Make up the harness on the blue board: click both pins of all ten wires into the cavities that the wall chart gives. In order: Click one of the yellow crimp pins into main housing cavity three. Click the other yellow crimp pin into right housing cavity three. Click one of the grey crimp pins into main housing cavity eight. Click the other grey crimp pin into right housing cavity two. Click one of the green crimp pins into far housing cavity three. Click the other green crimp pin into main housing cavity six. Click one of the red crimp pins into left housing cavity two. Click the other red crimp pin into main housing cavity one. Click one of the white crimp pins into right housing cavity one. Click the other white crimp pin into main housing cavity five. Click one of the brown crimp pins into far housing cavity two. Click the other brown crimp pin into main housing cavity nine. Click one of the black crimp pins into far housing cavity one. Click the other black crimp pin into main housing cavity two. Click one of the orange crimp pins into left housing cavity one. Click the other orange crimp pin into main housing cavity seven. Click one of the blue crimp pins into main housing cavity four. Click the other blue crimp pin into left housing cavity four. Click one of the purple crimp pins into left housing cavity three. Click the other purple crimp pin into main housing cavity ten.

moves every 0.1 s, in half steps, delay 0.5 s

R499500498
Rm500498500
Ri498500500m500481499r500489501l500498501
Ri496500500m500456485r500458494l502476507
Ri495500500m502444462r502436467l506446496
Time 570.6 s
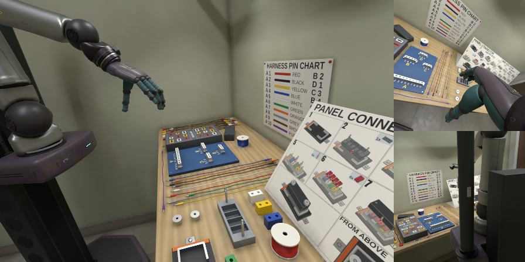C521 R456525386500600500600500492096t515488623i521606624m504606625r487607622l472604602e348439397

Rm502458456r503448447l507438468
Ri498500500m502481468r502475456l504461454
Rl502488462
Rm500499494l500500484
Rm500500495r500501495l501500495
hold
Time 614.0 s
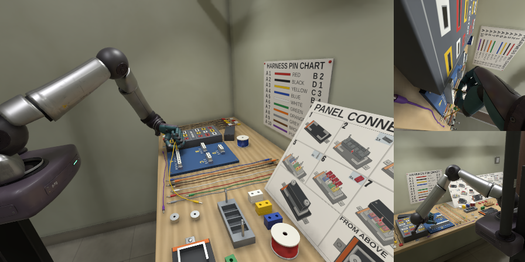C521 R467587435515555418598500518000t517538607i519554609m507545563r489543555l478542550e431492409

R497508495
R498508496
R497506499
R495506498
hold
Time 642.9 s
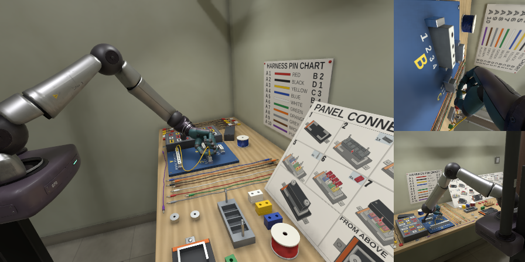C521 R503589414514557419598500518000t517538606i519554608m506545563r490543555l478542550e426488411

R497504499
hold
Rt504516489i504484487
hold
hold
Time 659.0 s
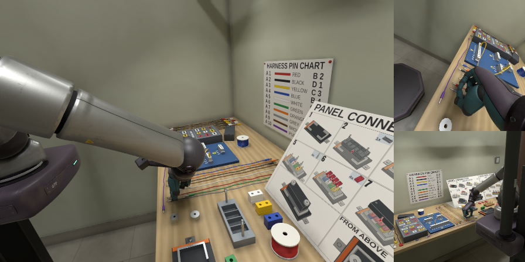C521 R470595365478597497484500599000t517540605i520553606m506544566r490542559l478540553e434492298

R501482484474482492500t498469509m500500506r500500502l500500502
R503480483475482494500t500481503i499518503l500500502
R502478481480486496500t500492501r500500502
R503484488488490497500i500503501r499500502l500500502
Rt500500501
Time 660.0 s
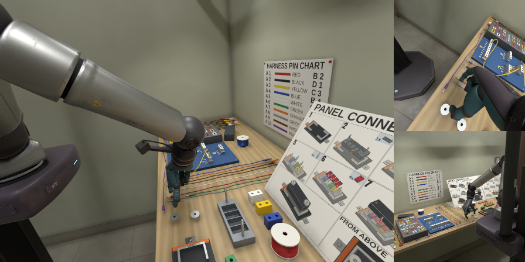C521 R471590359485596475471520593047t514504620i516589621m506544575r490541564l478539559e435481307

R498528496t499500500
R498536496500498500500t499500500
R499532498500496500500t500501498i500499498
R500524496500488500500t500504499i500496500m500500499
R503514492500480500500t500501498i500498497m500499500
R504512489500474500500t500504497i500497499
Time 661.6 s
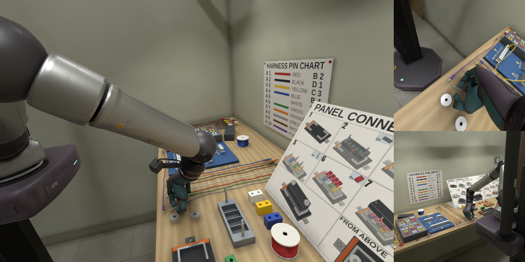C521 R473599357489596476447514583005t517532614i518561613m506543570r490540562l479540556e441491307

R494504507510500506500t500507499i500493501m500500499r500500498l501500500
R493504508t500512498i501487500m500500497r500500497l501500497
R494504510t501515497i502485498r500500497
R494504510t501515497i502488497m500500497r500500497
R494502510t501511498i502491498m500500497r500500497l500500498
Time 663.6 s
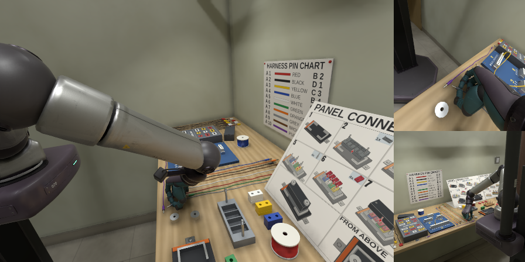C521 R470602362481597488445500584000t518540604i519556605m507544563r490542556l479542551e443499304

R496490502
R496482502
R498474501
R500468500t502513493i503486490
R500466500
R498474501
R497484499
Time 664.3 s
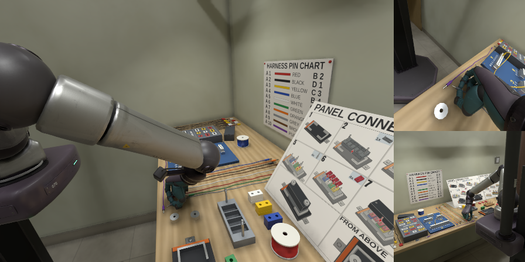C521 R470601362481597488445500584000t518540604i519557606m506545562r490543556l478542551e443499304

hold
hold
hold
R498460501492510497500
R496420500486522493500e462428505
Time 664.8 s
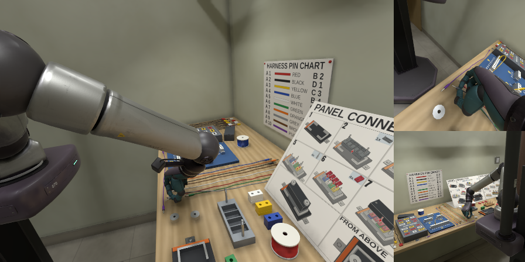C521 R470595362481598488445500584000t518540604i519557606m506545562r490543556l478542551e441495304

R494392501479532488500e443396510
R488388499476536487500
R487390500473538486500
R486394498473540486500
R484396499474540483500
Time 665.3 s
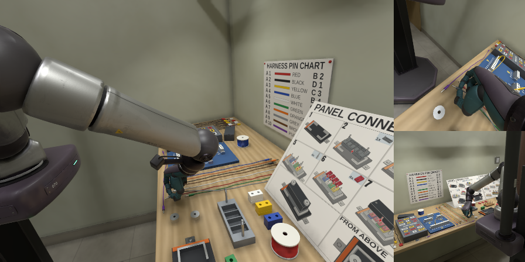C521 R470592362481597486447502585000t518540604i519557606m506545562r490543556l478542551e441493304

R481398498474540483500
R474402497475540481500t502512494i504485489
R466408494475540481500
R453418494476538478500
R444434498476538478500
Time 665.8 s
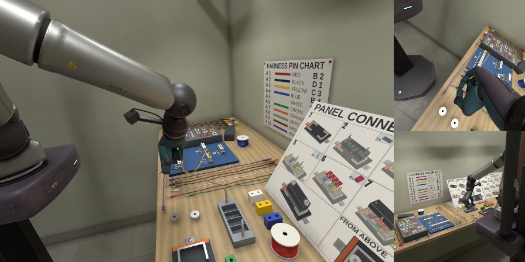C521 R469572362485596475469520593000t518540604i519557606m506545562r490543556l478542551e426470308

R451460523478538477500
R467488551478538477500
R487510570477538475500
R501522577478536473500
R508528578479536470500
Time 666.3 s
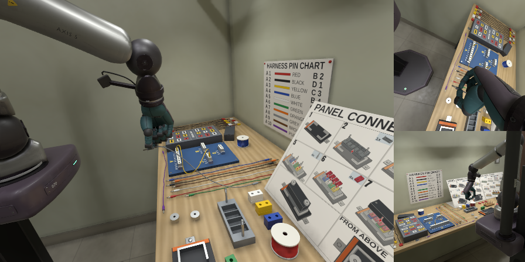C521 R462550360490591461503540592000t518540604i519557606m506545562r490543556l478542551e404449321

R511528579481534469500
R511528579483534468500
R510526577484534466500
R509526575483534464500
R510526573485532463500
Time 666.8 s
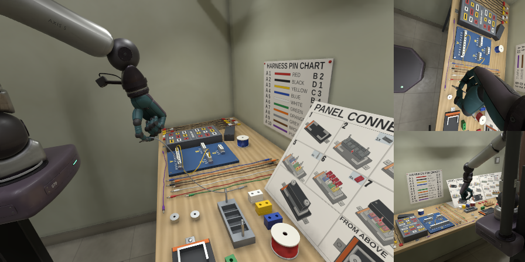C521 R457548369493586449532550580000t518540604i519557606m506545562r490543556l478542551e391440339

R510526573484530461500
R510526573484528461500e569532576
R509526571485528459500e569540585
R508526569485528459500e566546593
R508530563486526456500e560552602
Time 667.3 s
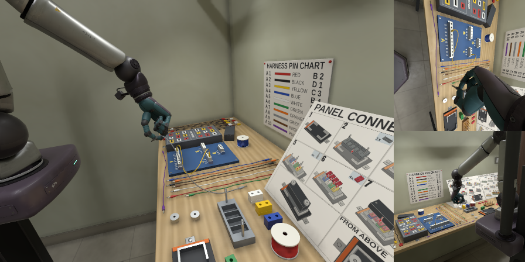C521 R460554385497579439561550562000t518540604i519557606m506545562r490543556l478542551e400442348

R505538557484524457500t502512494i504485488
R505546548486522456500
R503554539486522456500
R502564528487520458500
R500572518487516459500
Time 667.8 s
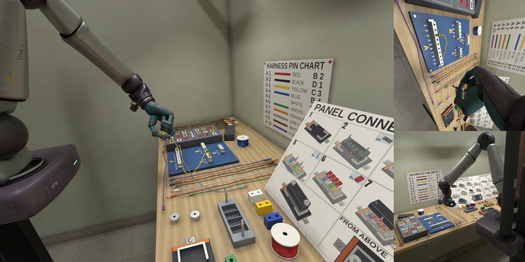C521 R463560401505570429585534539000t518540605i519557606m506545562r490543556l478542551e413448364

R499578512491510471500
R499576507
R500554504
hold
hold
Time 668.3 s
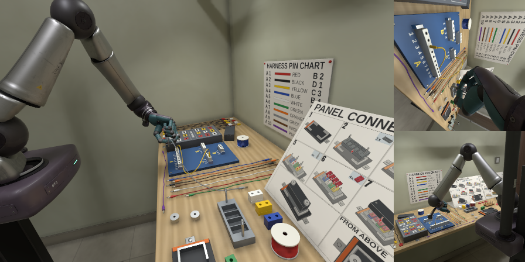C521 R464570410512560421597509522000t518540605i519557606m506545562r490543556l478542551e423462387

hold
hold
hold
hold
hold
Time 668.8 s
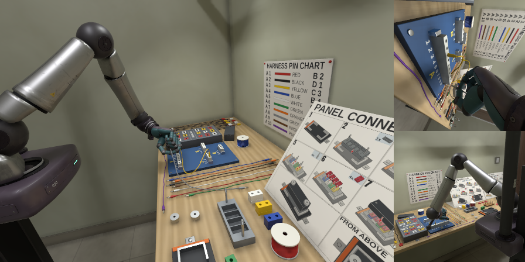C521 R465582411515556419598500519000t518540605i519557606m506545562r490543556l478542551e426475400

R498498496
hold
Rt502511495i504485487
hold
hold
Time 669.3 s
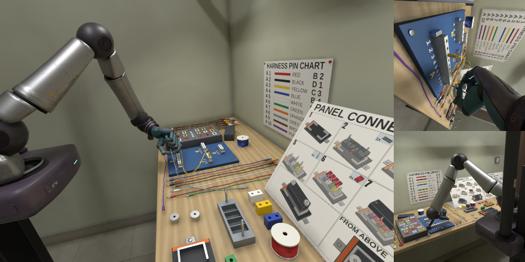C521 R465582411515556419598500519000t518540605i519557606m506545562r490543556l478542551e427475400

hold
hold
hold
hold
hold
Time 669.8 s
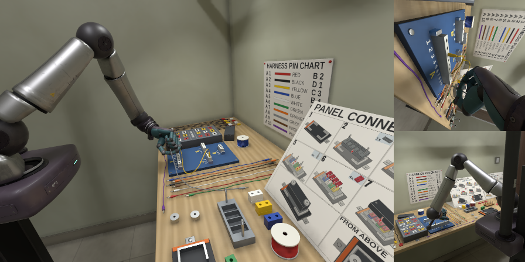C521 R465582411515556419598500519000t518540605i519556606m506545562r490543556l478542551e427475400

hold
hold
hold
hold
hold
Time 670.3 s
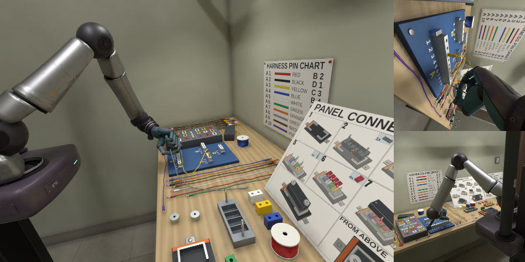C521 R465582411515556419598500519000t518540605i519556606m506545562r490543556l478542551e427475400

hold
hold
hold
hold
hold
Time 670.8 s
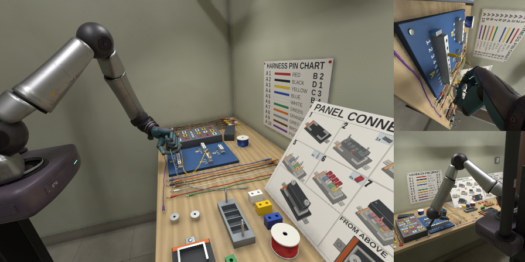C521 R465582411515556419598500519000t518540605i519556606m506545562r490543556l478542551e427475400

hold
hold
hold
hold
R499500498
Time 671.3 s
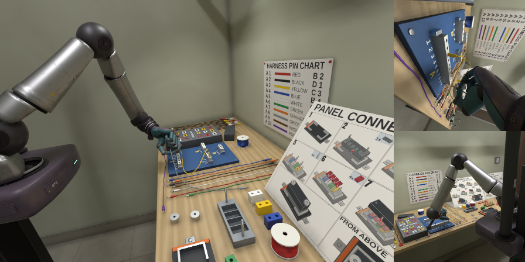C521 R465582411515556419598500519000t518540605i519556606m506545562r490543556l478542551e427475400

R507506506e511516504
R515514513
R525514515
R527508511
R529502506
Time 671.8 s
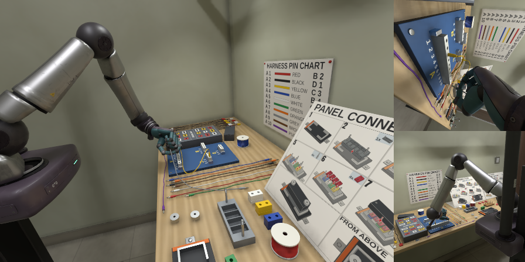C521 R464582411515556419598500519000t518540605i519556606m506545562r490543556l478542551e427475400

R528498502
R519498493
R506502484t501511496i504485486
R499506483
R495510489
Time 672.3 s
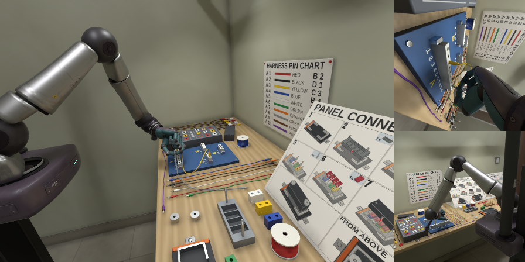C521 R469584414515556419598500519000t518540605i519556606m506545562r490543556l478542551e429478401

R495510498
R493506503
R492504506
R491506509500500500500
R491506513
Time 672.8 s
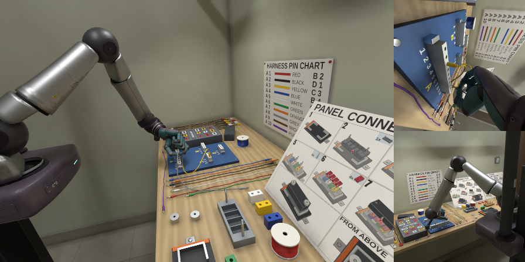C521 R471585412515556419598500519000t518540605i519556606m506545562r490543556l478542551e430478400

R492506517
R493504514
R492506515
R492506511
R490506507
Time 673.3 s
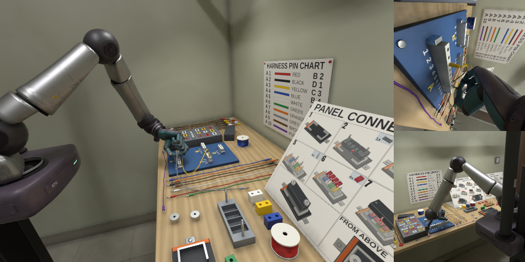C521 R470586413515556419598500519000t518540605i519556606m506545562r490543556l478542551e430479401

R491506504
R490506502t502512493i504485488
R493506499t502517488i502488496
R495502494t502517488i501492500
R498502492t499504500i498504508m500498512r500498510l501497508
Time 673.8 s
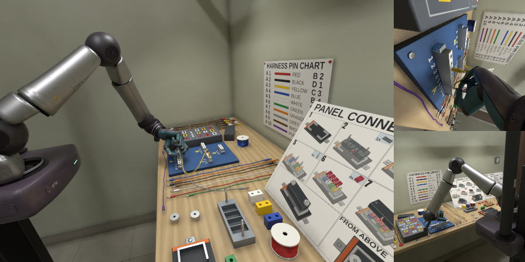C521 R470587416516556418598499518000t518539606i519556605m506545562r490543556l478542551e429481403

R501500493t499504500i499501505
R505500496t500505500i500499504l500498507
R504500498t500506499i500497501r500500503
Ri500496499
Ri501495499
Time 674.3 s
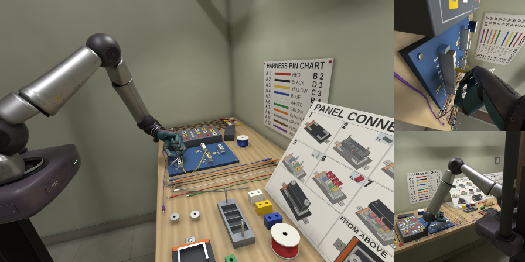C521 R469588416516556419598500519000t518540606i520552603m507545563r490543556l478542551e429482404

Ri501495498
hold
Rt502512493i501492495m500500499r500500499l501500499
Rt504518487i503486490m500500497r500500497l501500497
Rt505523482i505482486
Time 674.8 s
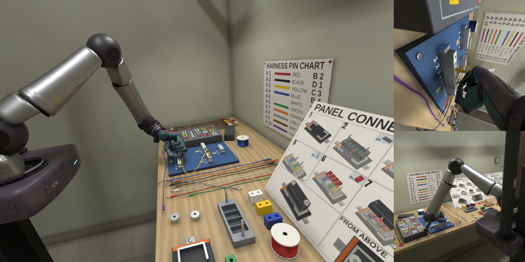C521 R470588416516556419598500519000t517542609i519553608m507543574r490540566l478539559e429482404

Rt504522483i504482486m500500497r500500497
Rt504521484m500500497r500500497l501501497
Rm500500497
Ri504482486m500500497r500500497
Rm500500497r500501497l500500498
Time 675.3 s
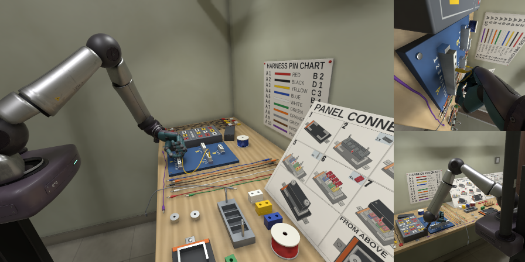C521 R470588416516556419598500519000t517543608i519552609m507543572r490540564l479539558e429482404

Rm500500497l500500498
Rm500500497r500501497l500500498
Rm500500497l500501498
Rm500501498r500501498
Rl500501499
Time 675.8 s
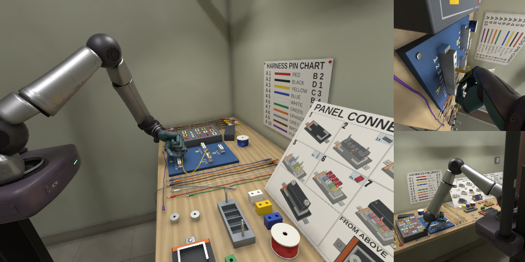C521 R470588416516556419598500519000t517544608i519553609m507543568r490540560l479540554e429482404

Rm500501499r500501499l500501499
Rm500501499r500501499
Rl500501500
hold
hold
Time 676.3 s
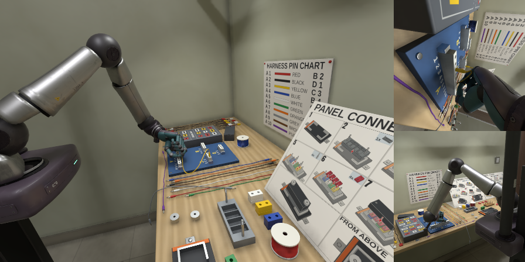C521 R470588416516556419598500519000t517544608i519553609m507544564r490542557l479541551e429482404

hold
hold
hold
hold
hold
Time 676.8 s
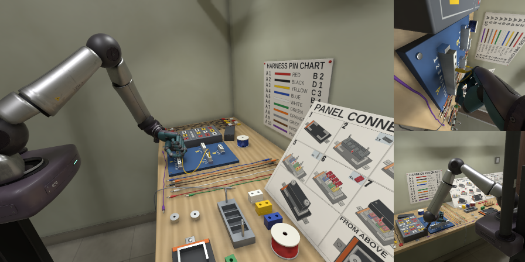C521 R470588416516556419598500519000t517544608i519553609m507545563r490543556l478542551e429482404

hold
hold
hold
hold
hold
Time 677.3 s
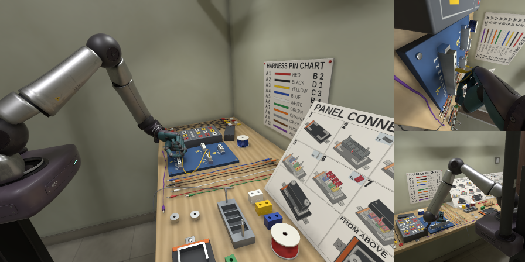C521 R470588416516556419598500519000t517544608i519553609m507545563r490543556l478542551e429482404

hold
hold
hold
hold
hold
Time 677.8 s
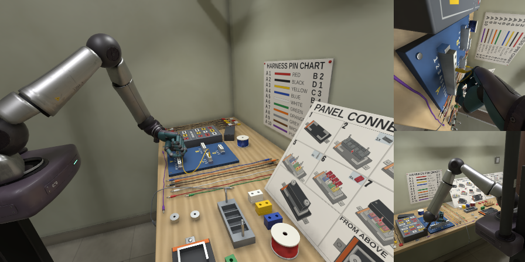C521 R470588416516556419598500519000t517544608i519553609m507545563r490543556l478542551e429482404

hold
hold
hold
hold
hold
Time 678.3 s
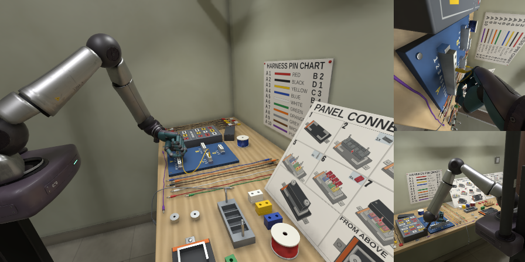C521 R470588416516556419598500519000t517544608i519553609m507545563r490543556l478542551e429482404

hold
hold
hold
hold
hold
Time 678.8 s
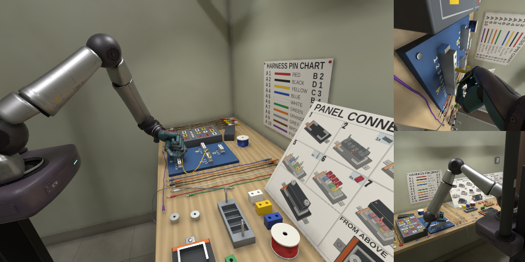C521 R470588416516556419598500519000t517544608i519553609m507545563r490543556l478542551e429482404

hold
hold
hold
hold
hold
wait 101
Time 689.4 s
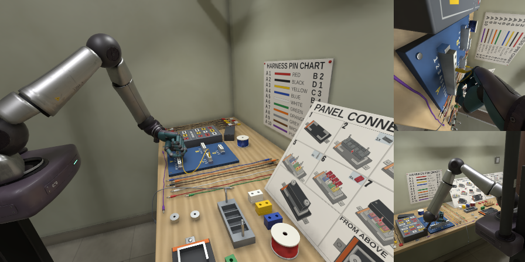C521 R470588416516556419598500519000t517544608i519553609m507545563r490543556l478542551e429482404

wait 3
R499492498
R498466496504506500500t503516490i503486491m500500501r500500501l500499501
R500436496512512501500t499496504i499504503m500499505r500498503l500500503
R504422494519522502500t499472510i497526510m500498508r500498506l501498504
R508426489526528503500t497468509i497530508m500499506r500498508l501498507
R516440483528534502500t497472506i497528506m499500506r500499507
R525450477529538502500t498484501i499513501m499500505
R535464470528540498500l500500502e515476448
R541476465527542496500t500497500m500500502
R546486462526542494500
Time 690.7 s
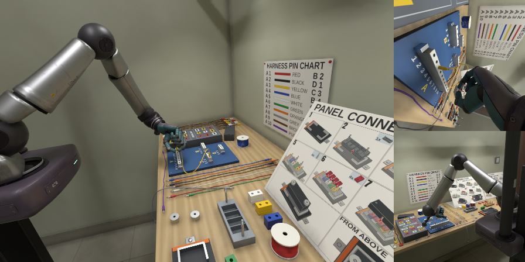C521 R470581416511560421599500513000t516538612i518558613m507544567r490541559l478541553e428476399

R547494460526542494500
R547498460525540492500t502500500
R547500460522540490500
R547500460521542488500
R547502460520542486500
